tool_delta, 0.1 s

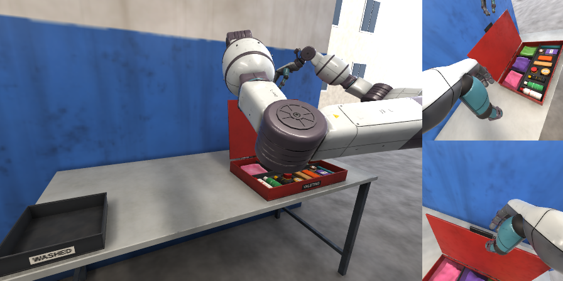R 430 10 1356, -37 91 -18, -46 -1 89, 36, tips 21 29 154, 30 86 154, 6 86 154. L 138 90 869, 1 100 -1, -19 0 -98, 76, tips 21 -10 153, 30 -106 155, 6 -106 155. Base. Camera 1361, 1 28 96, 100 -2 0

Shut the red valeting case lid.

R516526526497504505501t500500500i500501500 L500500499500500500501t500500500i500500500m500500500 B500500500
